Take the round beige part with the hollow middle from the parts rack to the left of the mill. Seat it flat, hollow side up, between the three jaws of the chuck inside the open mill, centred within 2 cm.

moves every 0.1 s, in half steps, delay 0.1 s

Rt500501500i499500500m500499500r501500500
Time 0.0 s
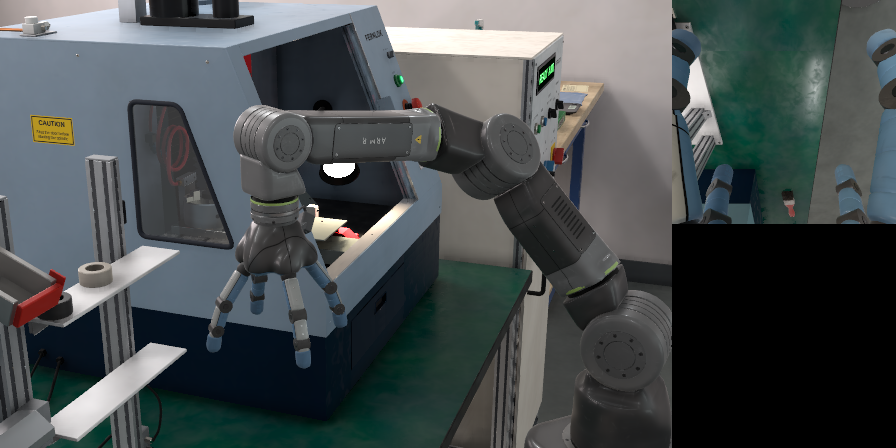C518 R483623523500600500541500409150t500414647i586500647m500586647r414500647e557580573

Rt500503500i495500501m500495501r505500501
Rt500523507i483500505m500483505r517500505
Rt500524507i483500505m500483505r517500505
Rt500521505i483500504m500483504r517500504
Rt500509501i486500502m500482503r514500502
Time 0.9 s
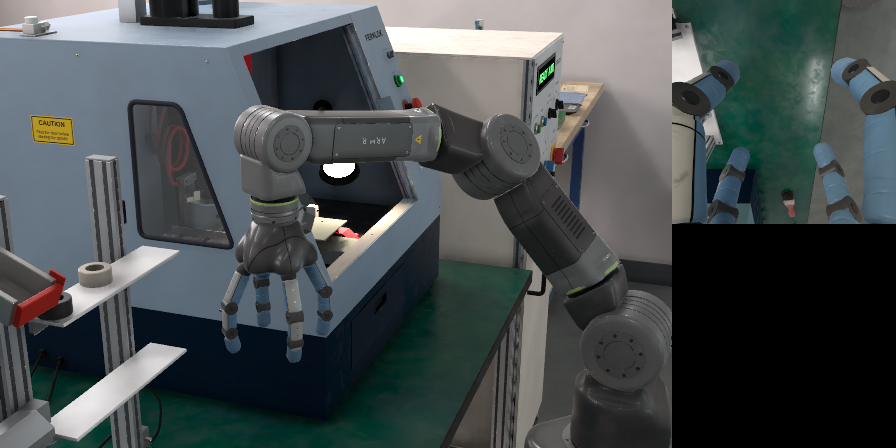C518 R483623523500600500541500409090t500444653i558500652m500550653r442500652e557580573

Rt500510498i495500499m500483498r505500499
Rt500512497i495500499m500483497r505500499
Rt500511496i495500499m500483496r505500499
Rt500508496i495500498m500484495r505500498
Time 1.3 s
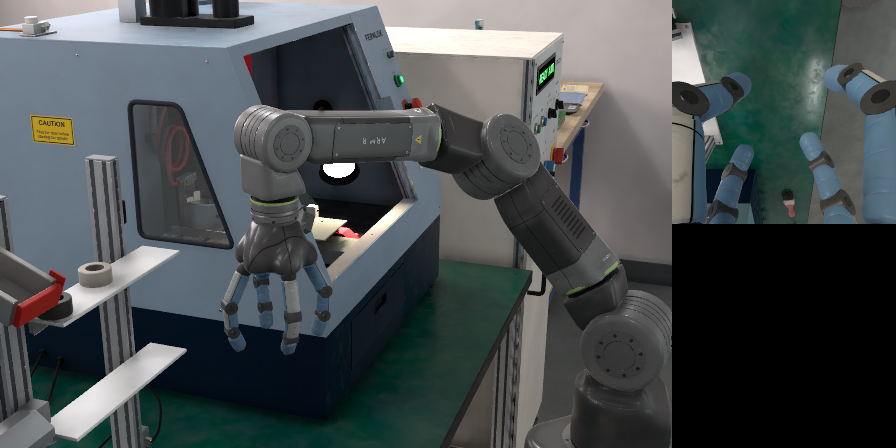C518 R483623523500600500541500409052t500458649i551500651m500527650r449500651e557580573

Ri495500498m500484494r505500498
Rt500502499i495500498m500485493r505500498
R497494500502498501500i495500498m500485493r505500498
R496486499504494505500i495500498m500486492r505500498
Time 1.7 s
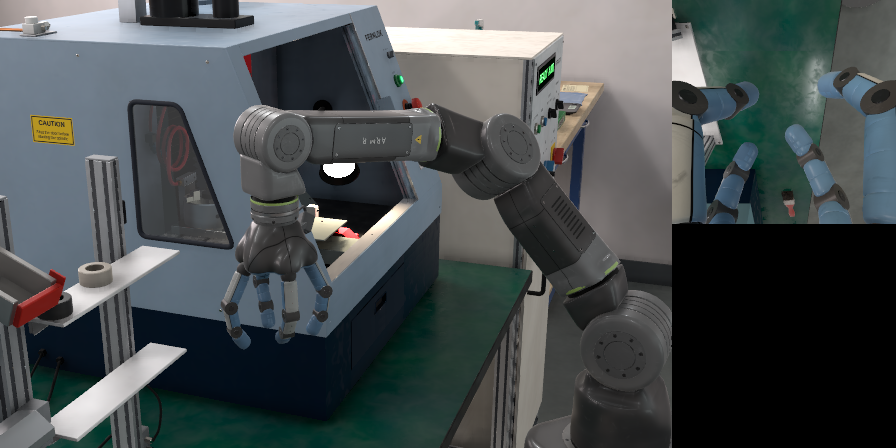C518 R483623523500600500541500409030t500463647i545500648m500508643r455500648e557580572

R490472500509488512500m500486491
R486458499514480518500m500487490
R480444500520474523500m500488490
R477436500522470527500m500488489
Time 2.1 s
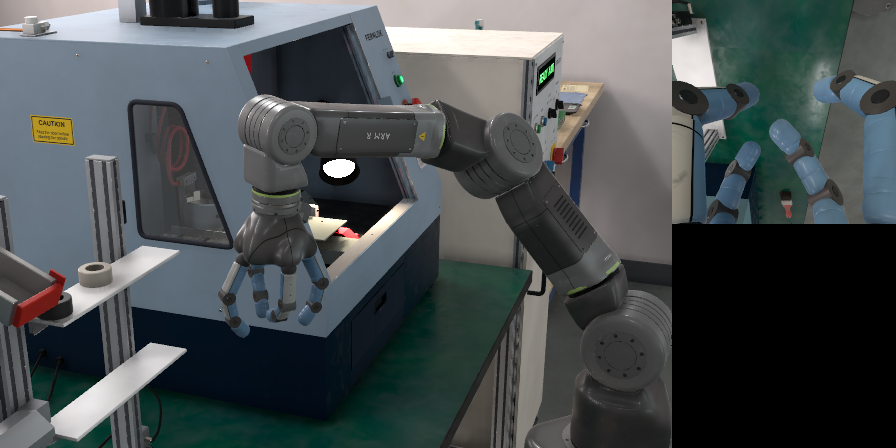C518 R480618523492600506548509413013t500463647i542500647m500492632r458500647e558578570

R474430501525466529500m500489489
R473430499524466531500m500490489
R469432501526466532500m500494491
R467434500526466532500m500496493
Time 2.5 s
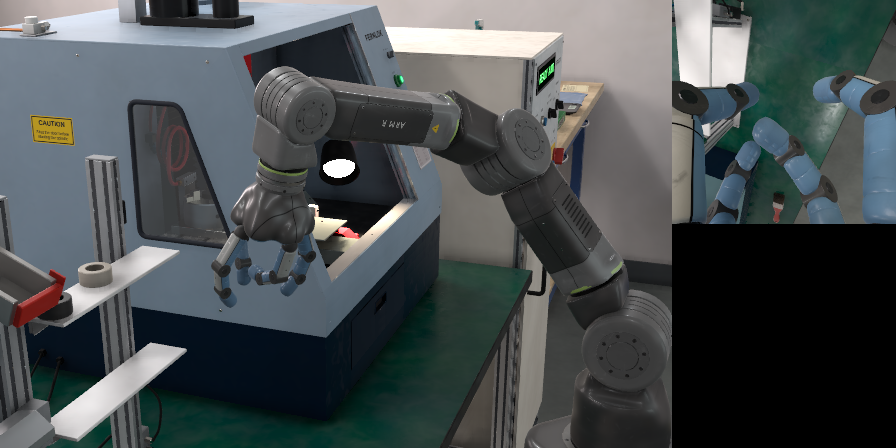C518 R476608523477596514559525423002t500463647i542500647m500481620r458500647e560577567

R463438502526466532500m500498494e525482484
R460442503524466531500m500499494
R455448503524466531500m500499495
R449454504524464531500m500499495
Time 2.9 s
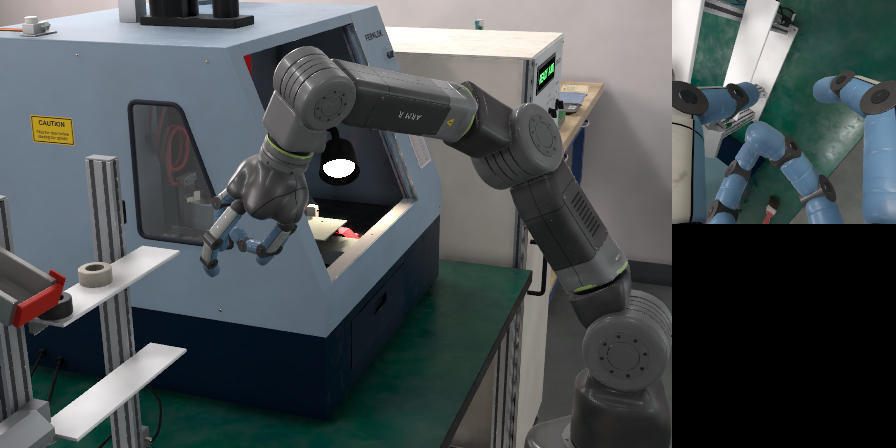C518 R469598524456587521566547441000t500463647i542500647m500478611r458500647e564574565

R445458503526464532500m500500495
R441462505526464532500m500500495
R438464506526466532500m500500495
R438466506526466532500m500500495
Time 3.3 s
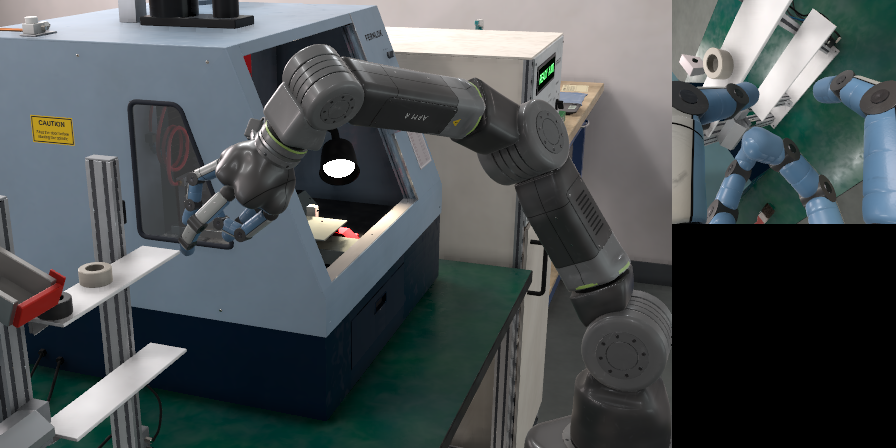C518 R461592525441577522566563459000t500463647i542500647m500478606r459500647e566573565

R438468506524468531500m500500495
R441472505523468530500m500500495e513496512
R449478504519472525500m500501495
R461484505515478519500m500501495
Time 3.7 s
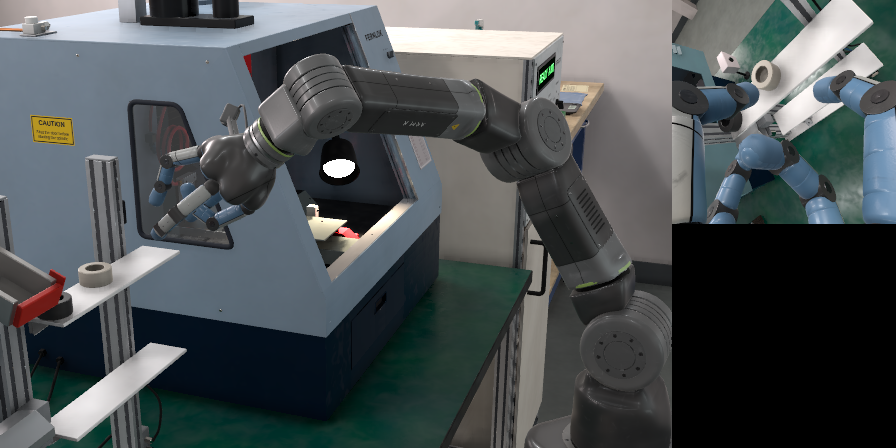C518 R450586525424562519560578481000t500463647i541500647m500478599r459500647e567572568

R475488503m500501495
R486494502505492506500
hold
hold
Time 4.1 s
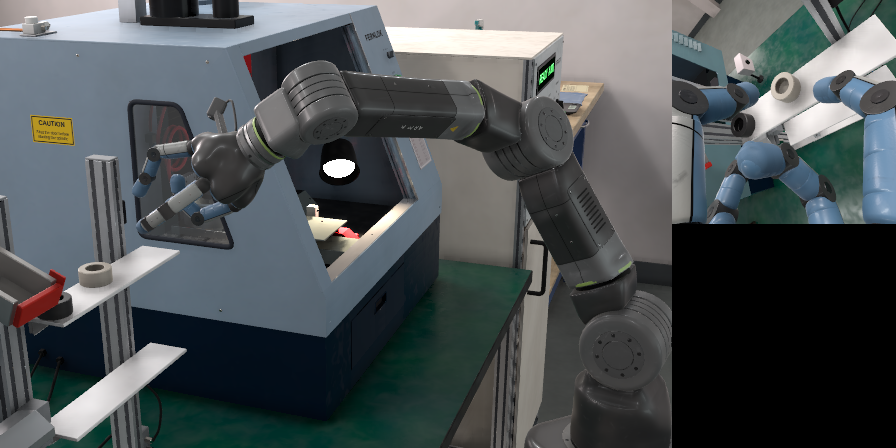C518 R447585526420558517557582488001t500463647i541500647m500479595r459500647e568572569

hold
R497502500
R490512500
R476526499
R457546500499502502500
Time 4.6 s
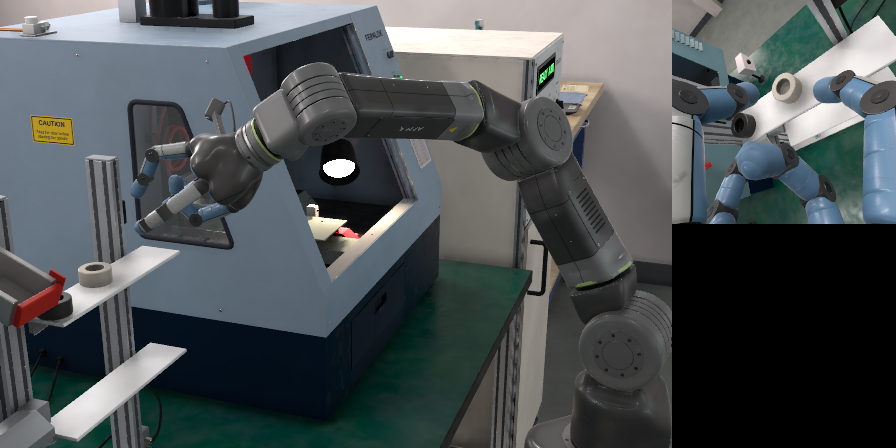C518 R446585526420558516556582489001t500463647i541500647m500479594r459500647e567572569

R441562498
R432570501
R428570503
R432560506
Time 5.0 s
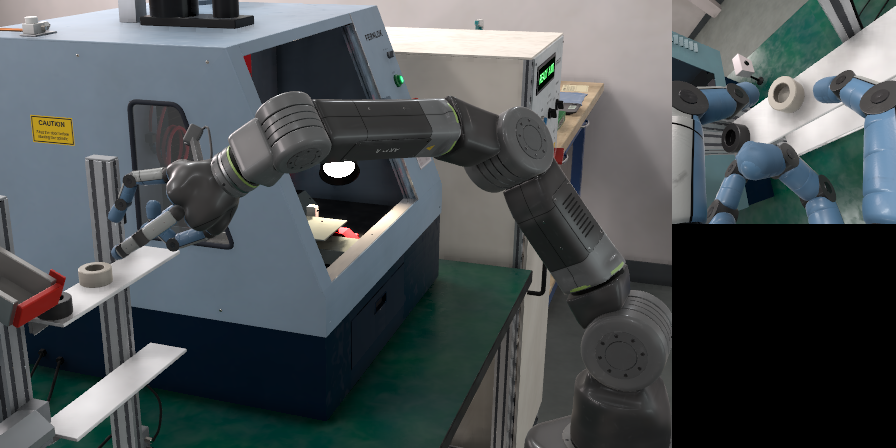C518 R438594526420557517556582488001t500463647i541500647m500479594r459500647e561576569

R441550508
R454536508
R465526506
R478516506
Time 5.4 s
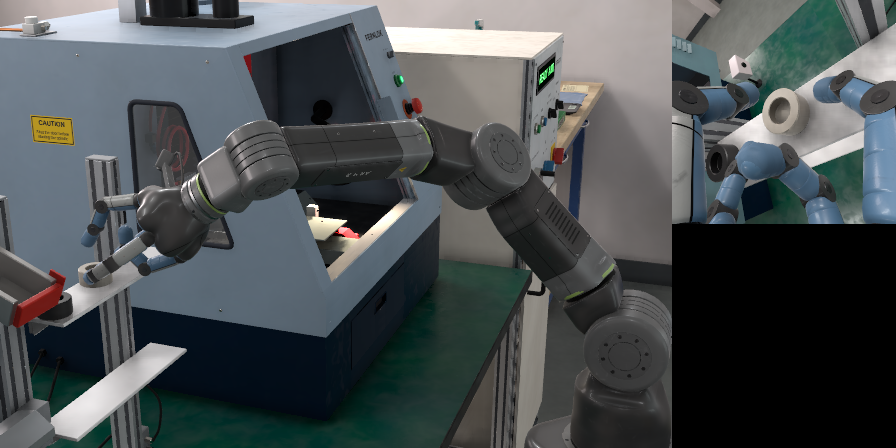C518 R428602527420557517556582488001t500463647i541500647m500479594r459500647e552583568

hold
hold
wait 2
Ri493500502r507500502
hold
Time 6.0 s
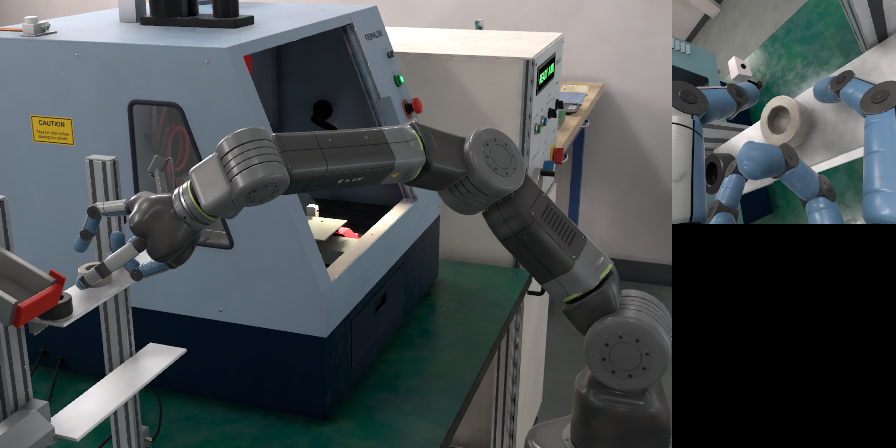C518 R427603527420557517556582488001t500463647i541500647m500479594r459500647e551584568

Ri492500502r508500502
Ri490500500r510500500
Ri489500499r511500499
Ri488500498r512500498
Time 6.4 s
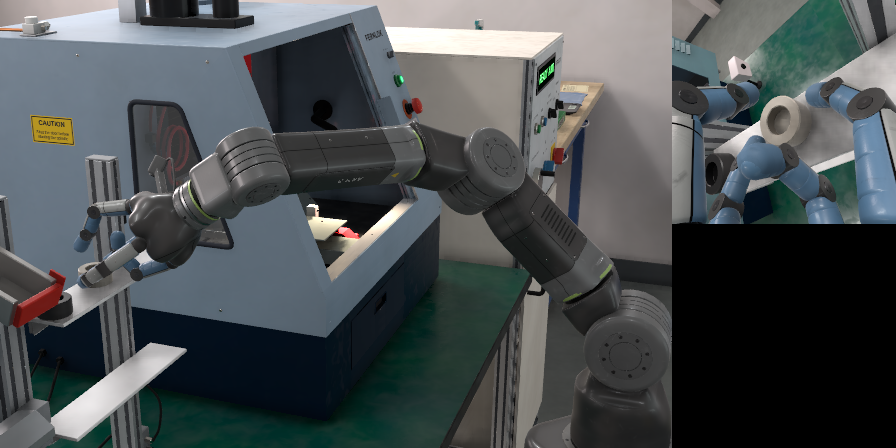C518 R427603527420557517556582488001t500463647i533500649m500479594r467500649e551584568

Ri490500498r510500498
Ri487500496r512500496
Ri487500496r513500496
hold
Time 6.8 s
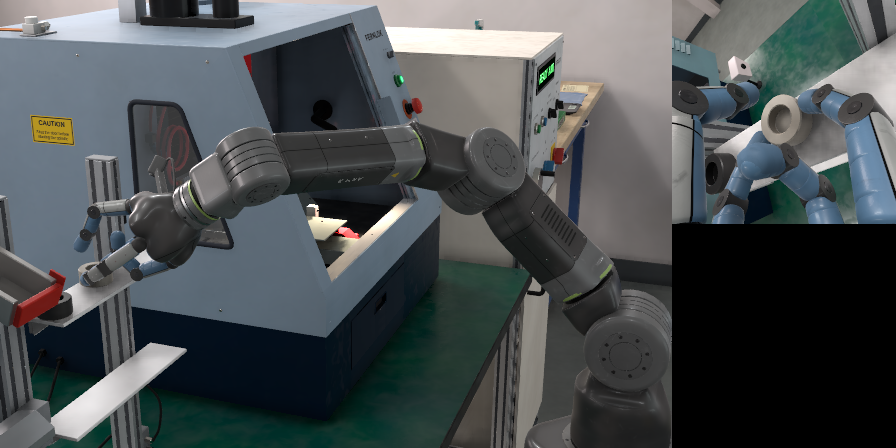C518 R427603527420557517556582488001t500463647i526500649m500479594r473500649e551583568

hold
R506484499e508492493
R516468499
R545454504
R576454512
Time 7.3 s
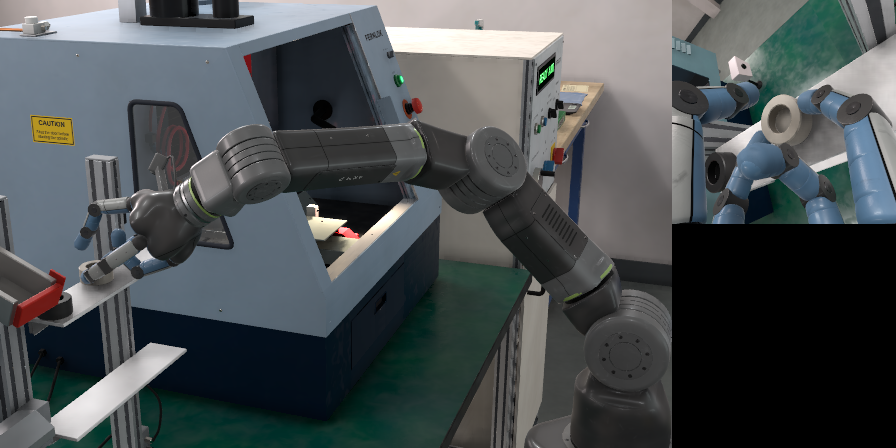C518 R428601527420557517556582488001t500463647i526500649m500479594r474500649e553582567

R600462533e603434536
R609474552e630426531
R599486565e631434522
R584496568e622446512
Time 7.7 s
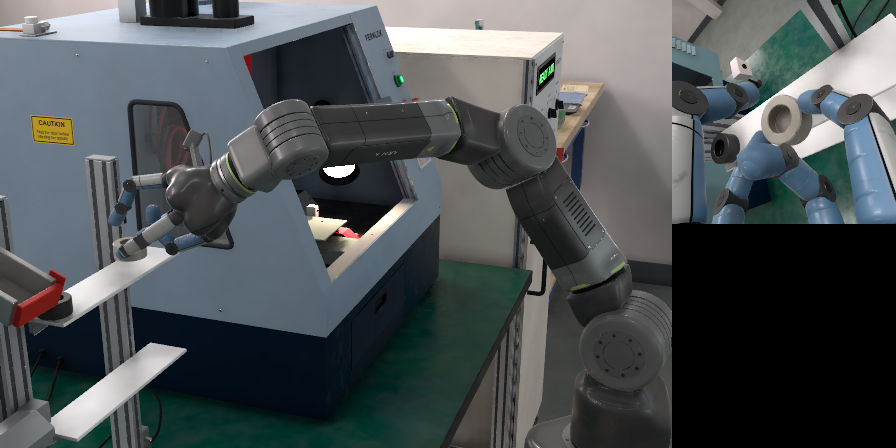C518 R442595532419556517555583488001t500463647i526500649m500479594r474500649e571571573

R570500566500502497500
R563500566
R559502565e577484521
R558502566501502498500e561498549
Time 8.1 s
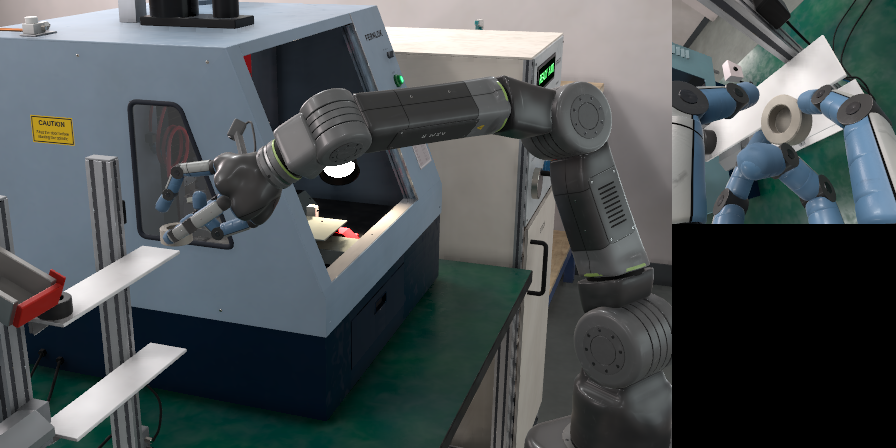C518 R452594541419557517555582488001t500463647i526500649m500479594r474500649e583567573

R556502568e544512578
R564500581500504500500e548524599
R575498597
R585496612
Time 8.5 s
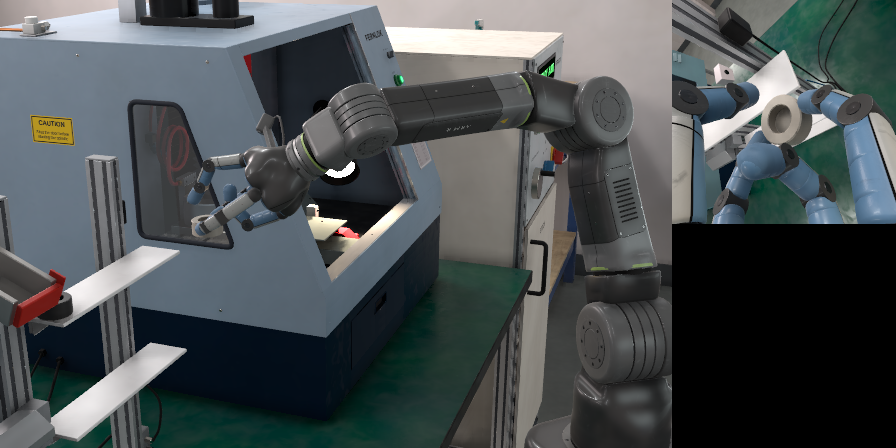C518 R462595553420557518556582487001t500463647i526500649m500479594r474500649e594568587

R589496620500504500500
R589496625
R587500626501504498500e587560591
R585502630501504498500e584566584
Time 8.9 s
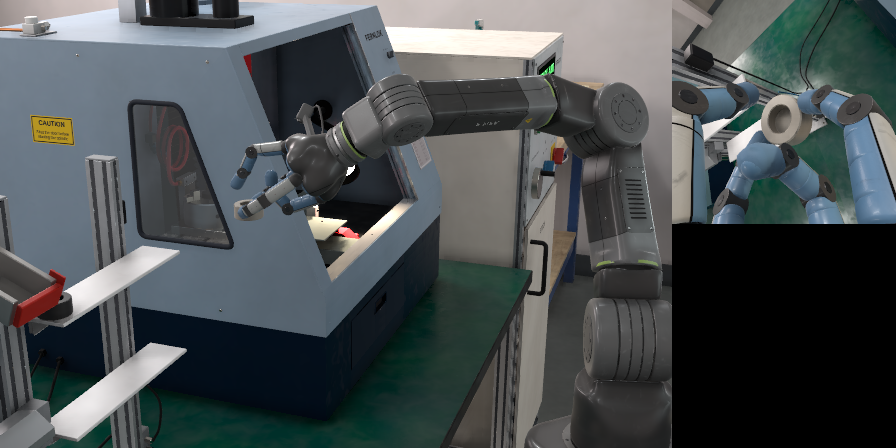C518 R474594569420557519555582486001t500463647i526500649m500479594r474500649e604574599

R582504630501504498500e584568574
R577504634500506500500e581568562
R573506636500506500500e579568552
R565506640500506500500e570566543
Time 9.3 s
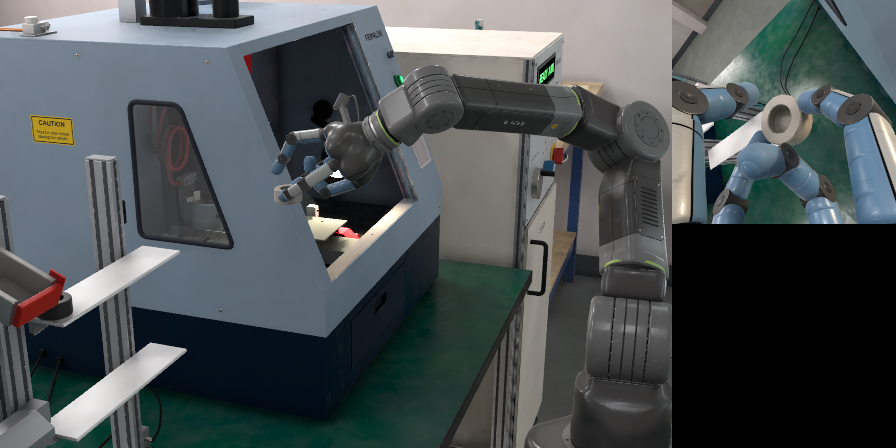C518 R487595589421557521555582486001t500463647i526500649m500479594r474500649e617584612

R558508642501506498500e562562537
R547510643501508498500e550558530
R536510648
R520510649500508500500
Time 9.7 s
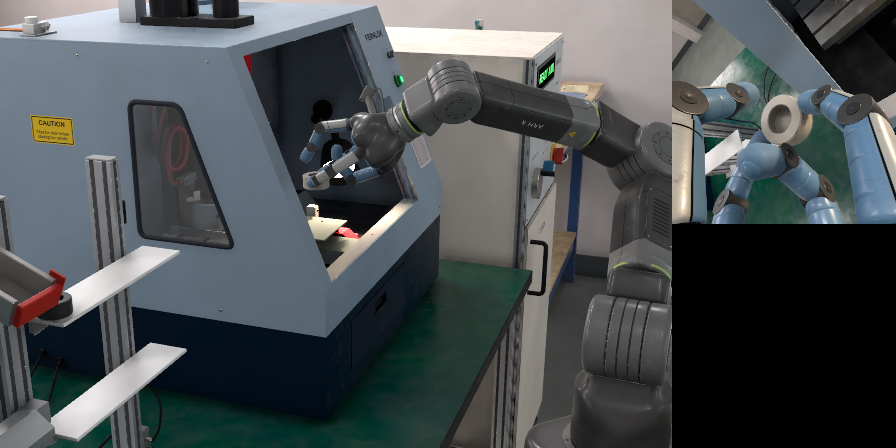C518 R496596611421557523555582484001t500463647i526500649m500479594r474500649e627594618

R504510654
R480510648500506500500
R458512644e453524529
R434514630500504500500e427516530
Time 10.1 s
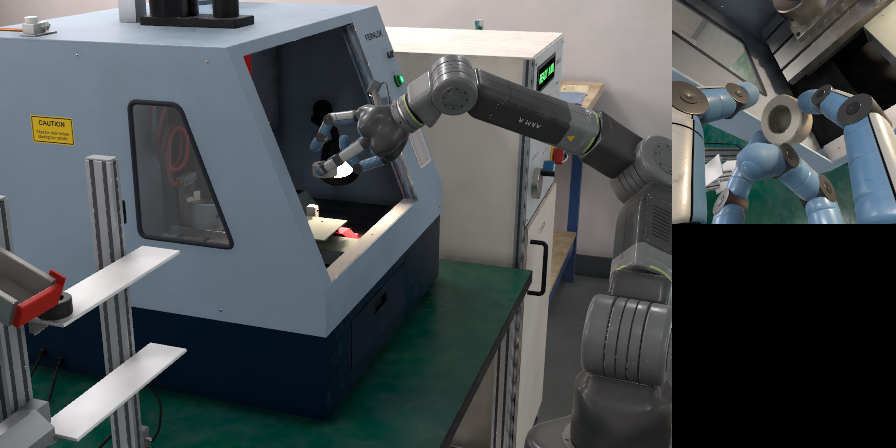C518 R498597634422557526554582482001t500463647i526500649m500479594r474500649e629600622

R412516619500504500500e407514530
R391520601
R378522585
R372522569
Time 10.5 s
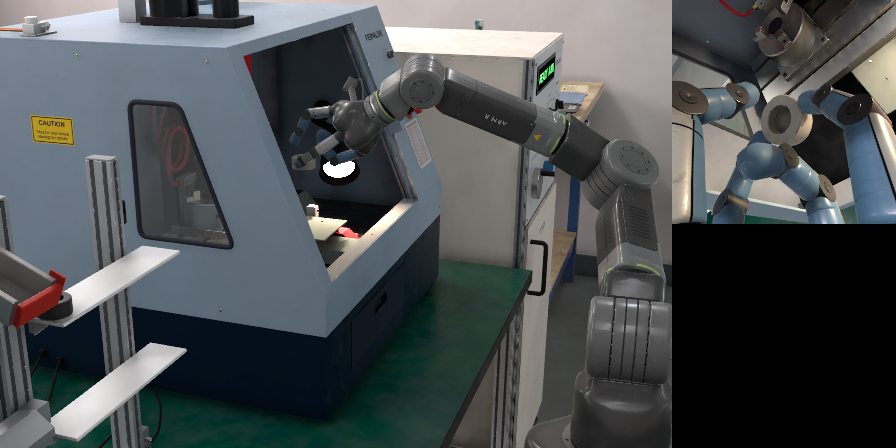C518 R486600653423558527554582481001t500463647i526500649m500479594r474500649e616603627

R376520557
R393516545
R417512533
R445508519
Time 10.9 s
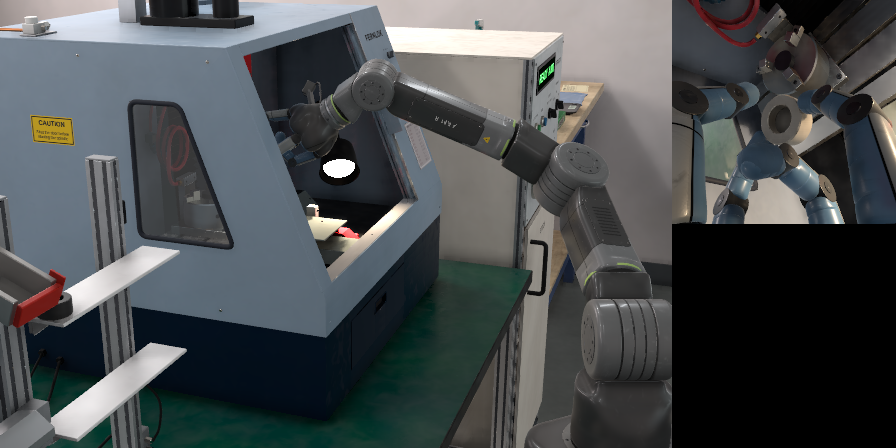C518 R467603663423558527555581481001t500463647i526500649m500479594r474500649e597604628

hold
R488500503
hold
hold
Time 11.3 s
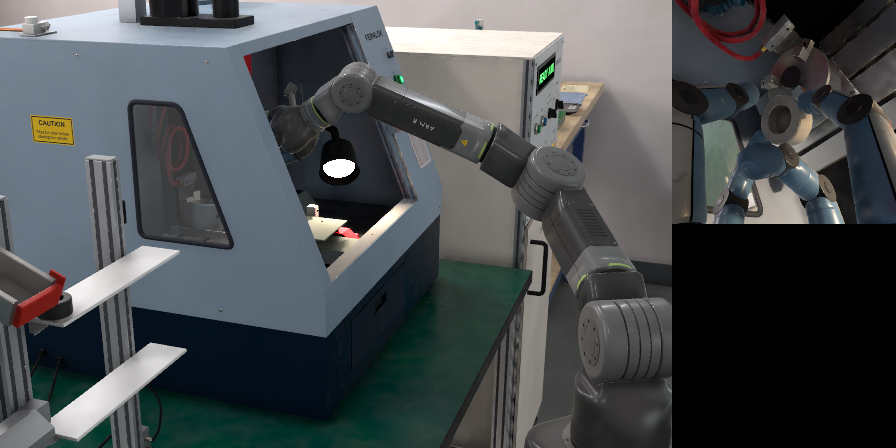C518 R460604666423558527554582481001t500463647i526500649m500479594r474500649e589605627

hold
R488506506
R473512512
R453522522
R440528530
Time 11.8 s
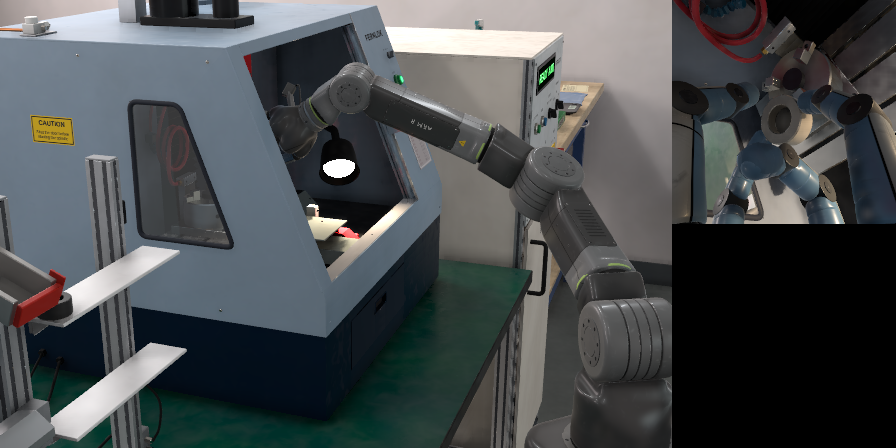C518 R458605667423558527554582481001t500463647i526500649m500479594r474500649e586606627

R432534534
R429534534502502501500
R438530528
R451526521
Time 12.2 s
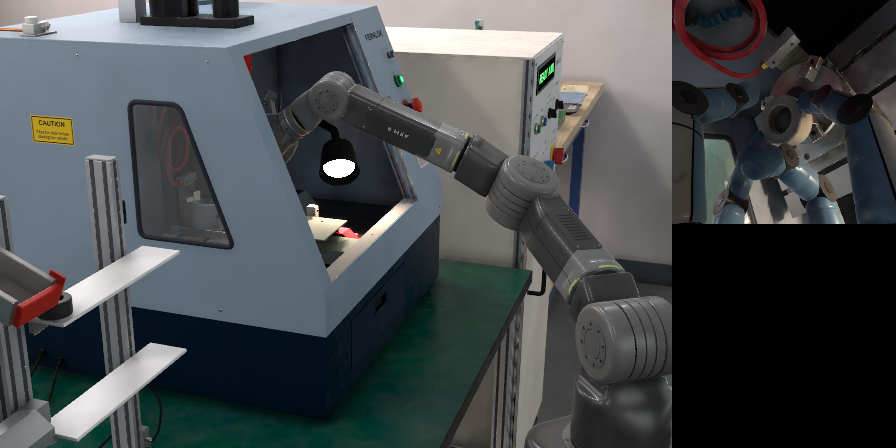C518 R449609671423558527554582481001t500463647i526500649m500479594r474500649e576609625

R469524514
R481524508
R489522504
R494522501
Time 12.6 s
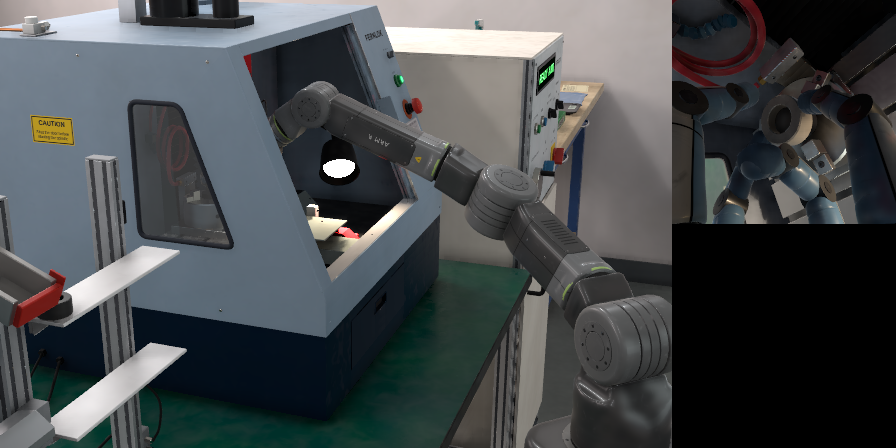C518 R443613674423557528554582481001t500463647i526500649m500479594r474500649e569612622

R497518500
R500516500
R500512500
R500508500
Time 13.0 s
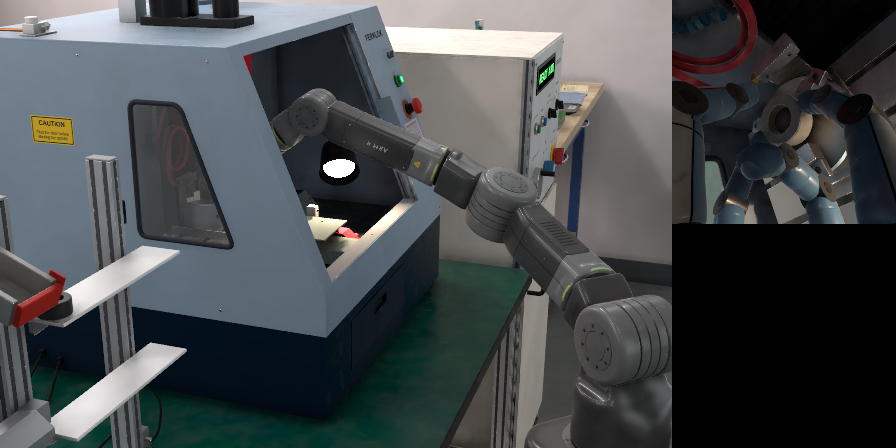C518 R442616674423557528554582481001t500463647i526500649m500479594r474500649e569613623

hold
R500502500
hold
hold
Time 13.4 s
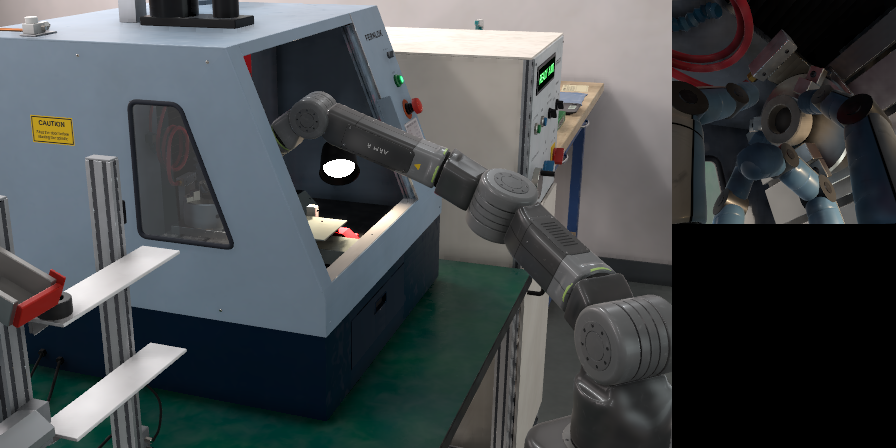C518 R442617674423557528554582481001t500463647i526500649m500479594r474500649e570614624

Ri509500500r491500500
Ri508500499r492500499
hold
Ri509500499r491500499
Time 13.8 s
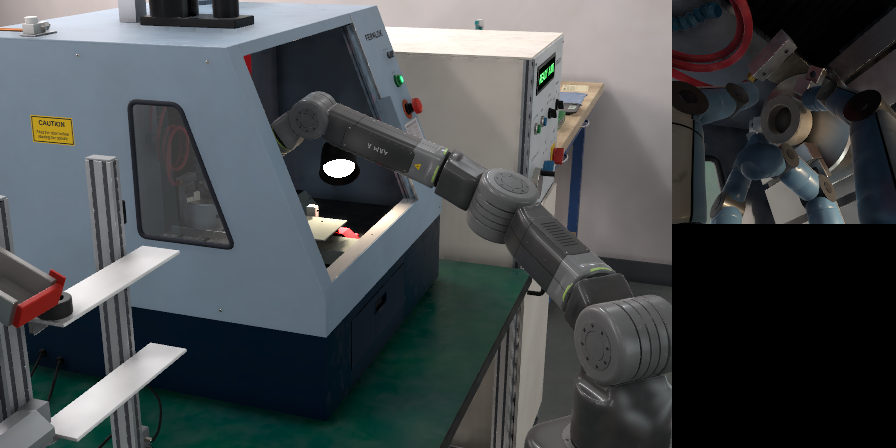C518 R442617674423557528554582481001t500463647i533500648m500479594r467500648e570614624

Ri509500499r492500499
Ri507500499
hold
hold
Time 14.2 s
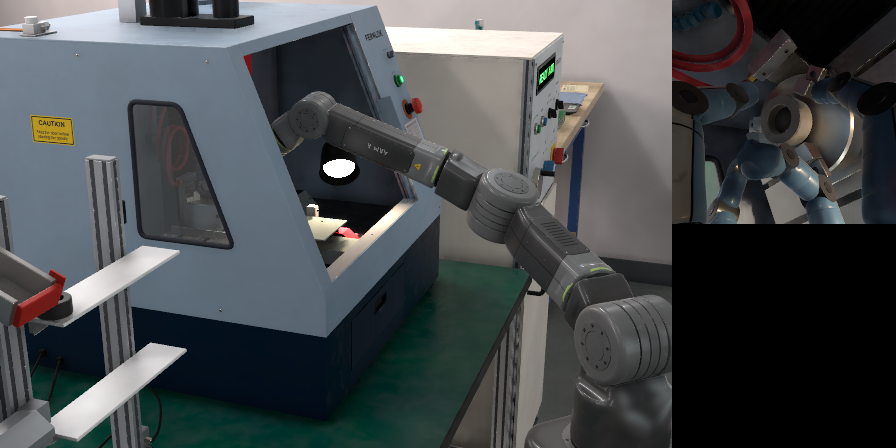C518 R442617674423557528554582481001t500463647i540500647m500479594r460500647e570614624

hold
R510494497
R520486493
R540472487
R555460481r500500499
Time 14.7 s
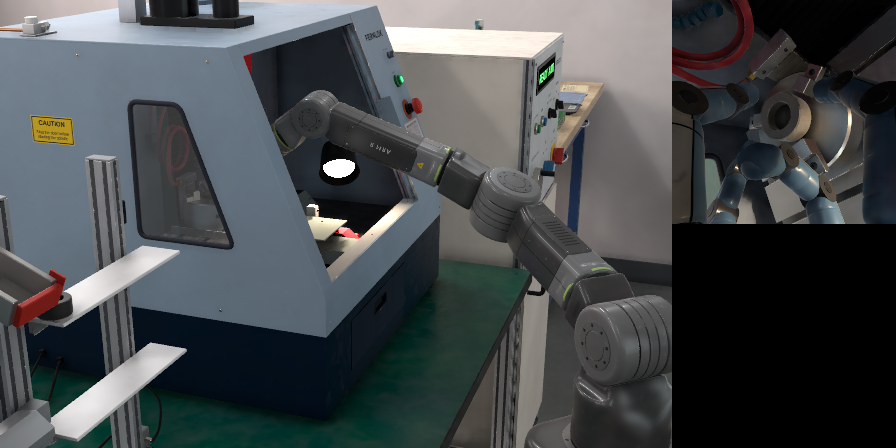C518 R444616674423557528554582481001t500463647i541500647m500479594r459500647e571613624

R575448471
R591444466
R605440461
R614442459
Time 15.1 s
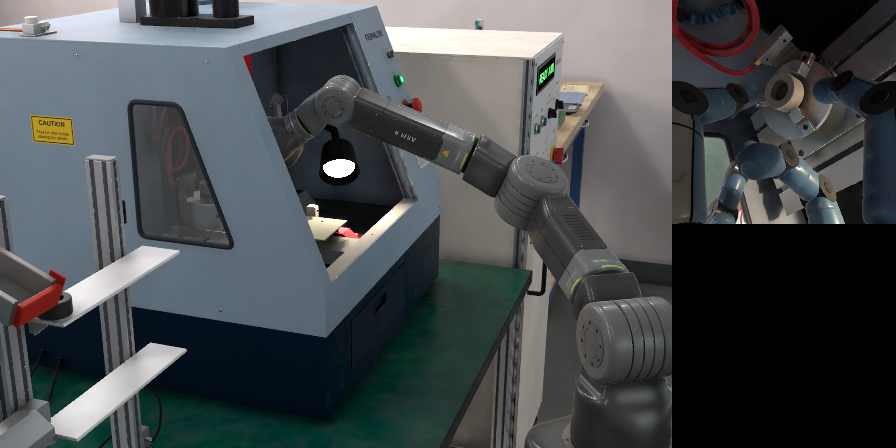C518 R455608670423557529553582481001t500463647i541500647m500479594r459500646e582609627

R618442457
R621446456
R621446453498498499500
R619448455
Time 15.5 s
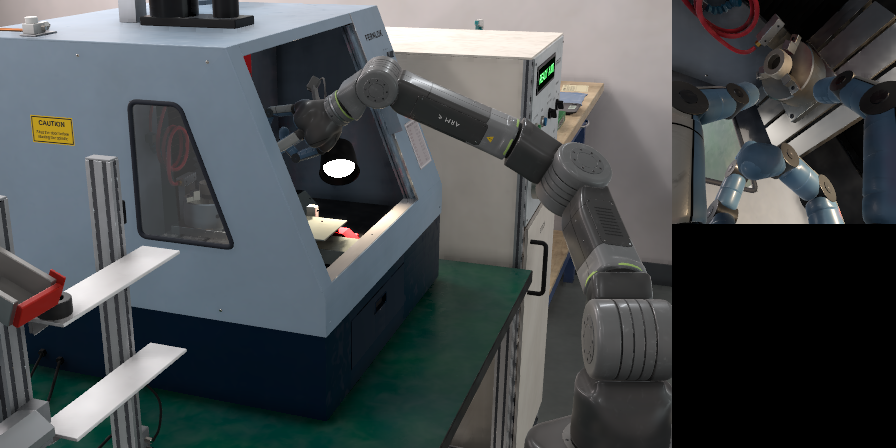C518 R475599662423557529553582481001t500463647i541500647m500479594r459500646e604603628

R613452457
R603458463
R583466470
R560474478
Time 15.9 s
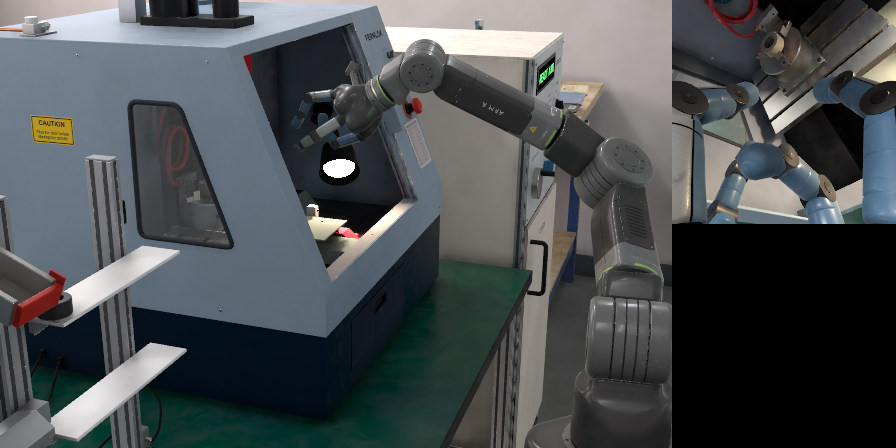C518 R490592657423557528553582481001t500463647i541500647m500479594r459500646e616602626

R535484487
hold
hold
hold
